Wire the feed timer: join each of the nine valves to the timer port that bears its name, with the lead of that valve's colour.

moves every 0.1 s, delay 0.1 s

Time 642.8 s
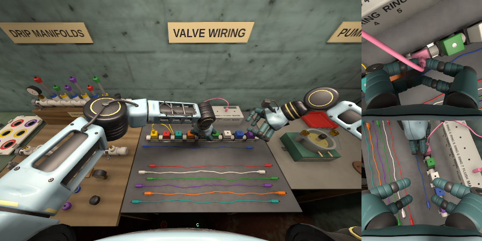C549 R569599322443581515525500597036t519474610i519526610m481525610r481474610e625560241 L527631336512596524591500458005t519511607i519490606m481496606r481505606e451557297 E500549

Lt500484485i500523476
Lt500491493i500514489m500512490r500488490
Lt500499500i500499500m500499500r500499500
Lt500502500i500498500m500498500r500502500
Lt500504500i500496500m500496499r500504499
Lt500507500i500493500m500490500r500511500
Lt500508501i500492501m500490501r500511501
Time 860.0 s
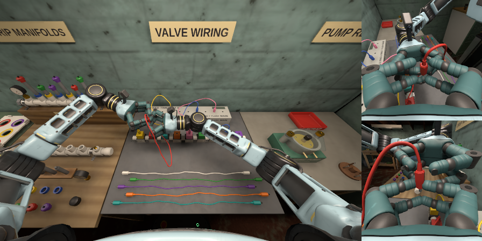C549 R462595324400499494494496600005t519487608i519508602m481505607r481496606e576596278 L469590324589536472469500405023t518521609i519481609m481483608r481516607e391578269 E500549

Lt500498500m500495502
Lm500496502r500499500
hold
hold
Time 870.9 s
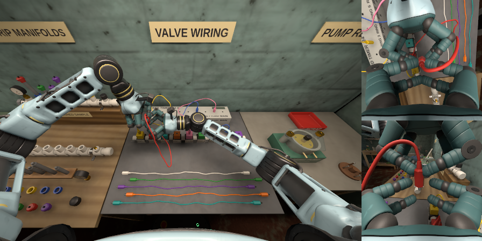C549 R462596324400499494495496600036t519473611i519525611m481524611r481477611e576596278 L463591324525597499483504401005t519511607i519489608m481496607r481505606e393561278 E500549

Rt500500499i500500499
Rt500501500
Rt500500501
Rt500500501
hold
R502500499 L501499499
R504500499
R510498499e508496501
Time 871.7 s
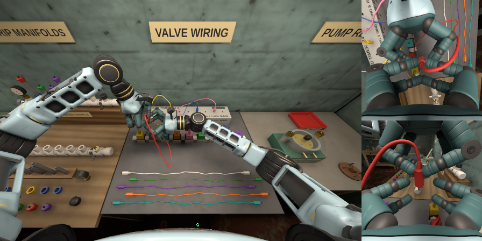C549 R462596324400499494494496600037t519473612i519527611m481527611r481474611e576596278 L463591324525597499483504401005t519511607i519489608m481496607r481505606e393561278 E500549

R518496500
R528490503 L500498499
R537483505 L500498500500499501500
R544478506500500499500 L500498503500496500500
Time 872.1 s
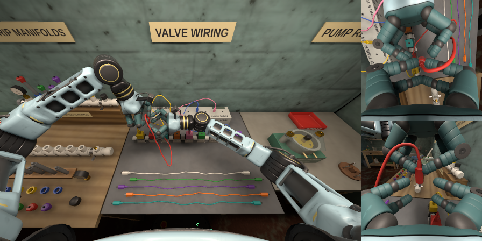C549 R468594325400499495495496600037t519473612i519527611m481527611r481474611e582594277 L463591324525597499483504401005t519511607i519489608m481496607r481505606e393561278 E500549

R548476506499501497500 L500498507500492500500
R548479503499502492500 L500498512500487500500
R546486501498504488500 L499497516500482500500
R543495497498505484500e541464493 L498497519500479499500
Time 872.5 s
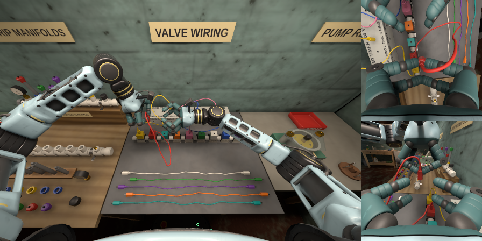C549 R483587327400504496496497600037t519473612i519527611m481527611r481474611e594587275 L463590327525597501493503400005t519511607i519489608m481496607r481505606e394560279 E500549

R540502495497506480500e539461492 L498497521500477499500
R539507494497506478500e535460491 L497497522500476499500
R538508494497507477500 L497497522500475499500
R538509494497507477500 L497496522501475499500
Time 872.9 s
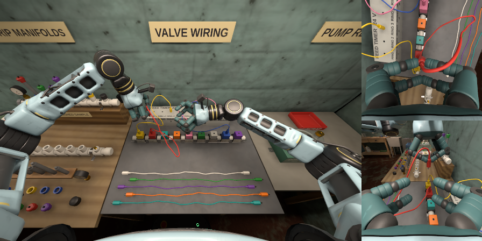C549 R496588326403526503503500600037t519473612i519527611m481527611r481474611e606575272 L462590334525597507518502402005t519511607i519489608m481496607r481505606e396560281 E500549

R537509494497507477500 L498496522501475500500
R537509493497507476500 L497499523501475500500
R537509493496507476500 L497503524500475500500e508495507
R537509494496507476500 L495510526500475499500e509500507
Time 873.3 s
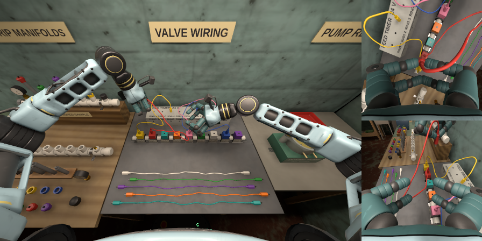C549 R508592324414549509511502599037t519473612i519527611m481527611r481474611e613565268 L461589342522597514545502411005t519511607i519489608m481496607r481505606e398559283 E500549

R537510494497507476500 L493518528500476499500e509504506
R535510494497507477500 L491526530501476499500e510509506
R533509494497507478500 L490532531501476499500e511511506
R528508495497506481500 L490536532501475499500e513511507
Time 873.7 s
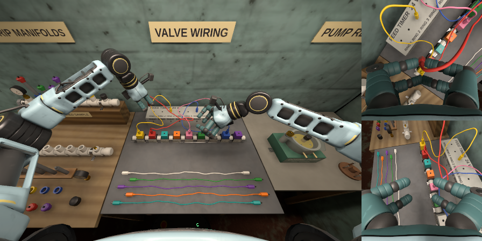C549 R520596323430570513520502598037t519473612i519527611m481527611r481474611e616559265 L459595352519596519567501426005t519511607i519489608m481496607r481505606e401561285 E500549

R522505496498505485500 L490537532501476500500
R515504497498503490500 L491538530501478500500
L492538527501481500500t500484487i500523474
L495537521501486500500
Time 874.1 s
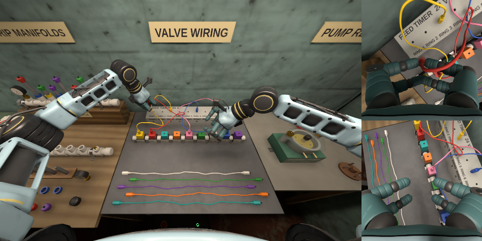C549 R527598322442580515525500597037t519473612i519527611m481527611r481474611e617557264 L456607362514596523584501446005t519511607i519489608m481496607r481505606e406564287 E500549

R501500499500500499500 L497535515501491500500
L500530509
R499499498 L501523505
L501515502
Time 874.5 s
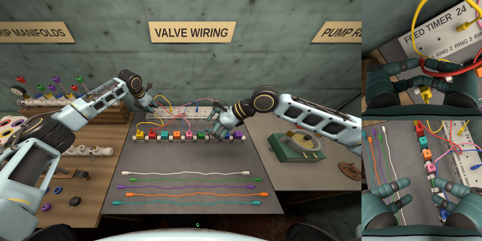C549 R528598322444581514525500597037t519473612i519527611m481527611r481474611e617557264 L455618368511596524589501455005t519511607i519489608m481496607r481505606e410568288 E500549

hold
Lt500484485i500523475
hold
hold
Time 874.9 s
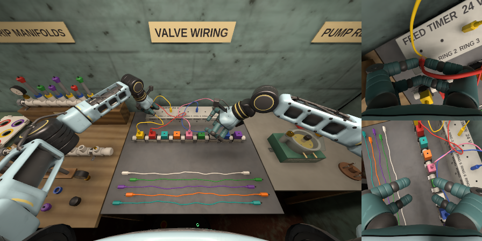C549 R528598322444581514525500597037t519473612i519527611m481527611r481474611e617557264 L455621368511596525589501455005t519511607i519489608m481496607r481505606e410569288 E500549

hold
hold
hold
R499500499 L499500498
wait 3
L500500502
L502502505
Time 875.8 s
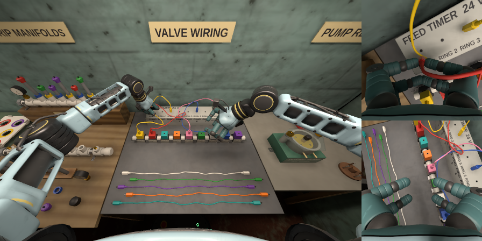C549 R528598322444581514525500597037t519473612i519527611m481527611r481474611e617557264 L455621368511596525589501455005t519511607i519489608m481496607r481505606e410569288 E500549

L503503508499500499500
L504505509499501499500
L501506507
L498507503
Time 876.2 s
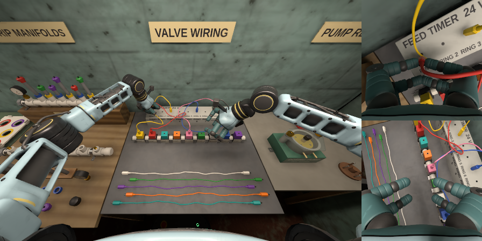C549 R527598322444581514525500597037t519473612i519527611m481527611r481474611e617557264 L456622371512596523589500454005t519511607i519489608m481496607r481505606e414569290 E500549

L493505499
L490503496
L488501495
L490500495
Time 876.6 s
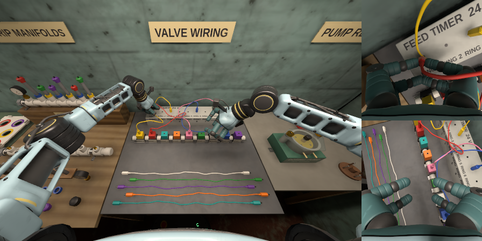C549 R527598322444581514525500597037t519473612i519527611m481527611r481474611e617557264 L454624371512596523589500454005t519511607i519489608m481496607r481505606e412570289 E500549

L497499498
L505499501
L510499503
L511499503
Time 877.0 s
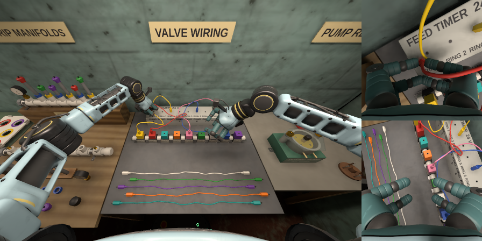C549 R528598322444581514525500597037t519473612i519527611m481527611r481474611e617557264 L453624371512596523589500454005t519511607i519489608m481496607r481505606e413570289 E500549

L509500502
L505502500
L502505499
L500508499
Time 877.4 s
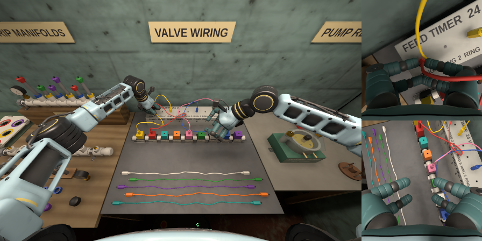C549 R527598322444581514525500597037t519473612i519527611m481527611r481474611e617557264 L456625372512596523589500454005t519511607i519489608m481496607r481505606e415570290 E500549

L500508499
L500508499
L500507499
hold
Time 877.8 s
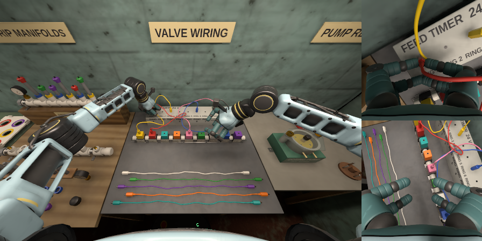C549 R527598322444581515525500597037t519473612i519527611m481527611r481474611e617557265 L456626372513596524589500454005t519511606i519489607m481496607r481505606e415571291 E500549

hold
hold
L499508498
L499511498e502500501
L499515498
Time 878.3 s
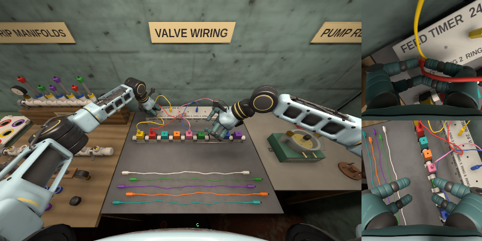C549 R527599322444581514525500597037t519473612i519527611m481527611r481474611e617557265 L456627373513596524589500454005t519510606i519489607m481496607r481505606e415571291 E500549

L499515499
L499515499
L499515499
hold
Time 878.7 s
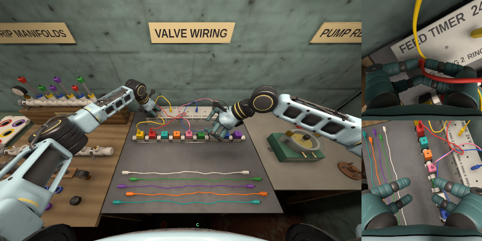C549 R527599322443581515525500597037t519473612i519527611m481527611r481474611e617557266 L456628373513596525589500454005t519510605i519489605m481496607r481505606e415571292 E500549

L498513499t500485488i500523479
L498509499
L498505499
L498501499
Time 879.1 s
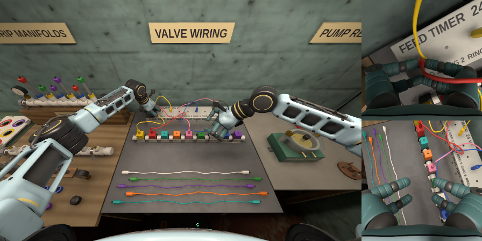C549 R527599323443581515525500597037t519473612i519527611m481527611r481474611e616557266 L456628373513596525589500454005t519510605i519489605m481496607r481505606e415571291 E500549

L498499499
L498499499
L499499499
hold
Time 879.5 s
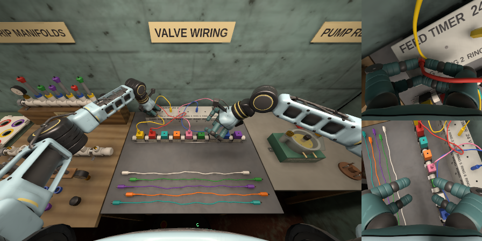C549 R527598322444581514525500597037t519473612i519527611m481527611r481474611e617557265 L456627372512596524589500454005t519511606i519489607m481496607r481505606e415570290 E500549

hold
L499500499i500523477m500520476r500480477
Lt500489491i500518484m500514484r500486485
Lt500499499i500505496m500499497r500500497
Lt500507503i500493502m500487502r500513503
Lt500508503i500491503m500486503r500514503
Lt500508503i500491503m500488503
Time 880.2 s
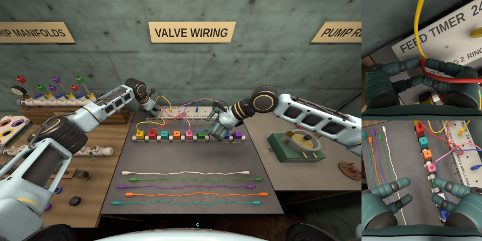C549 R527598322444581514525500597037t519473612i519527611m481527611r481474611e617557264 L456627372512596524589500454012t519514608i519487607m481490607r481510607e415570290 E500549

Li500495501
Lt500501500i500499500
hold
hold
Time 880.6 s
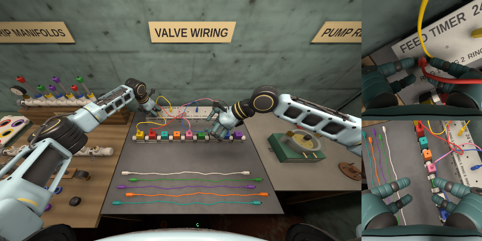C549 R527598322444581514525500597037t519473612i519527611m481527611r481474611e617557264 L456627372512596524589500454023t519520609i519481609m481481609r481519609e415570290 E500549

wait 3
L500498498
L499495498
L498489496
L497483493
L494475488
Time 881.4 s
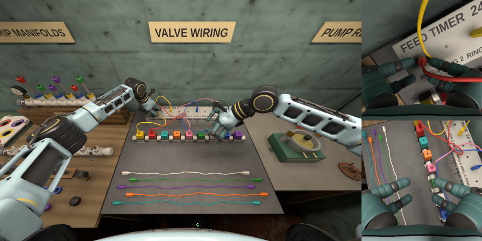C549 R527598322444581514525500597037t519473612i519527611m481527611r481474611e617557264 L456625371512596524589500454023t519520609i519481609m481481609r481519609e414570290 E500549

L492467483
L490458479
L489452477
L488447477e478480492
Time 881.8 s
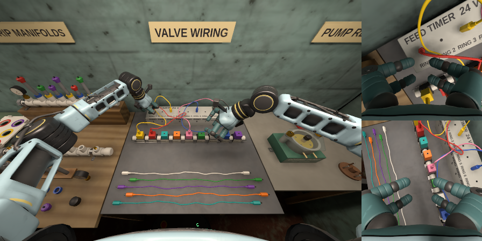C549 R527598322444581514525500597037t519473612i519527611m481527611r481474611e617557264 L454615367512596524589500454023t519520609i519481609m481481609r481519609e406566287 E500549

L489446476499501501500
L489454474498504503500
L489467470497507505500
L489487465495512507500
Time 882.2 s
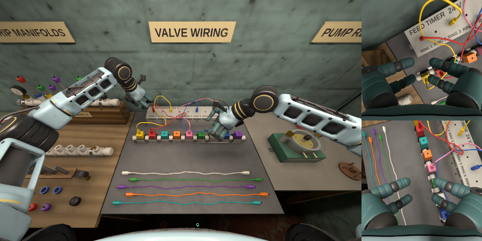C549 R528598322444581514525500597037t519473612i519527611m481527611r481474611e617557264 L450599359511597523588501452023t519520609i519481609m481481609r481519609e400560284 E500549

L488504461494515510500
L488517457492518512500
L488523455492520513500
L488526454492520513500
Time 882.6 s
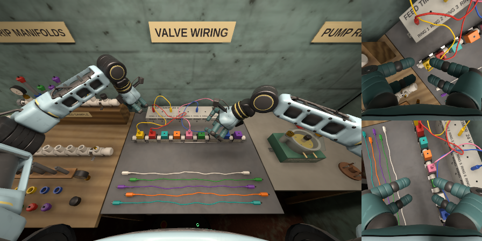C549 R528598322444581514525500597037t519473612i519527611m481527611r481474611e617557264 L446600347504599517578507438023t519520609i519481609m481481609r481519609e395561280 E500549

L488528454491521513500
L488528454491521513500e488504487
L488528454491521513500e489502488
L488528454492521513500
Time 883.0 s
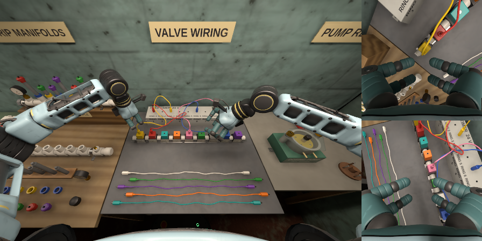C549 R528598322444581514525500597037t519473612i519527611m481527611r481474611e617557264 L442608332492599509561512422023t519520609i519481609m481481609r481519609e390562275 E500549

L488528454492521514500
L489528453492520514500
L489528454492520513500
L489528455492520513500
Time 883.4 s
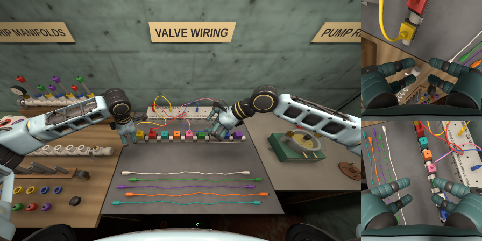C549 R528598322444581514525500597037t519473612i519527611m481527611r481474611e617557264 L438617318479598504539512409023t519520609i519481609m481481609r481519609e387564271 E500549

L489528457492521513500
L490528459492521513500
L491528461492520513500
L492528464492519513500
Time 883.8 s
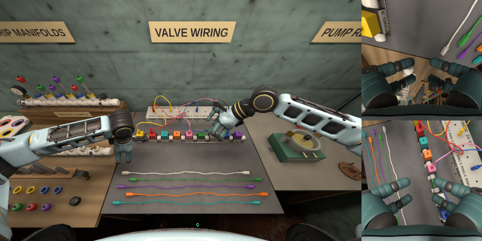C549 R528598322444581514525500597037t519473612i519527611m481527611r481474611e617557265 L435627304465594503516509402023t519520609i519481609m481481609r481519609e386567269 E500549

L493526468493518512500
L494521474494515510500
L495516480496511507500
L497509488497506504500
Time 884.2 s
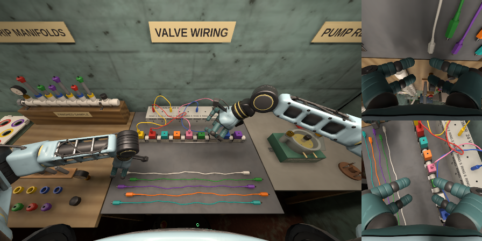C549 R528598322444581514525500597037t519473612i519527611m481527611r481474611e617557265 L432634295454589504496502400023t519520609i519481609m481481609r481519609e387570268 E500549

hold
L500501497499501501500
hold
L500500499
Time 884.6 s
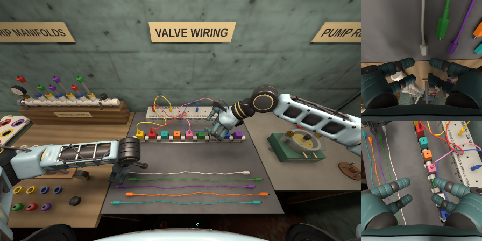C549 R528598322444581514525500597037t519473612i519527611m481527611r481474611e617557265 L432636293452588504492500400023t519520609i519481609m481481609r481519609e387571268 E500549

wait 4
L500500500
hold
hold
L500500499
hold
hold
L501504499500502497500t500498499i500503499m500503499r500498499
L503509499500504494500t500494496i500509494m500510494r500491494
